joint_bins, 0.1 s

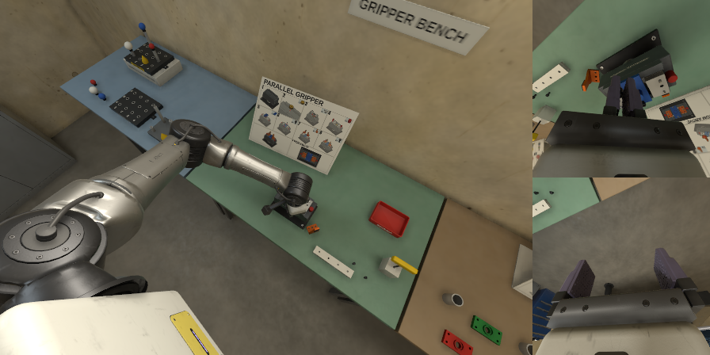R joints -31 104 7 120 88 -63 35, 368 -456 366, 0 0 -100, 0 -100 0, 94. L joints 51 35 -87 96 -125 74 34, 443 153 144, 0 0 -100, 52 85 0, 8. Torso joints 630. Base. Head 45 64. Camera 204 44 898, 31 31 -90, 71 -71 0

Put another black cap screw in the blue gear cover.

128 128 128 128 128 128 128 255 127 129 130 126 128 128 134 1 128 128 128 128 128 128
